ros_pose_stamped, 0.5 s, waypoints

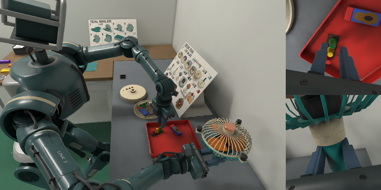R 643 -280 127, 99 13 1, 13 -99 -1, 29. L 484 -42 61, 0 0 -100, 45 -89 0, 22. Base. Camera 332 -642 673, 8 80 -59, 100 -10 1
right_pose: {position: {x: 0.6425, y: -0.2801, z: 0.1270}, orientation: {x: -0.701, y: -0.041, z: -0.710, w: 0.049}}
right_gripper: {position: 0.0286}
left_pose: {position: {x: 0.4837, y: -0.0423, z: 0.0608}, orientation: {x: -0.972, y: -0.233, z: 0.002, w: 0.002}}
left_gripper: {position: 0.0218}
base: {forward: 0.0000, left: 0.0000, turn_left: 0.000}

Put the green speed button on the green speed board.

right_pose: {position: {x: 0.6424, y: -0.2801, z: 0.1277}, orientation: {x: -0.701, y: -0.041, z: -0.711, w: 0.049}}
right_gripper: {position: 0.0000}
left_pose: {position: {x: 0.4817, y: -0.0427, z: 0.0356}, orientation: {x: -0.974, y: -0.229, z: 0.001, w: 0.002}}
base: {forward: -0.0002, left: 0.0001, turn_left: 0.000}
